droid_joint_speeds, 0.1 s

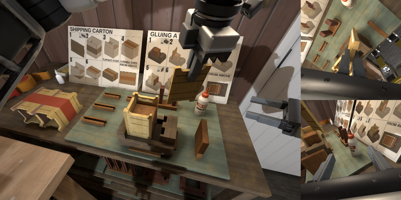R joints 13 40 4 101 108 -70 121, 474 -223 145, 41 89 -20, 91 -42 0, 75. L joints 113 10 -85 90 102 -102 14, 414 -9 267, 18 8 -98, -90 -39 -19, 7. Torso joints 430. Base. Head 14 42. Camera 121 20 430, 72 18 -67, 24 -97 0

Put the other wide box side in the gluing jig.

[-0.01, 0.00, 0.01, 0.00, 0.01, 0.00, 0.00, 0.32, -0.05, -0.06, 0.01, -0.15, 0.18, -0.03, 0.60, 1.00, 0.000, 0.000, 0.000, 0.00, 0.00, 0.00]
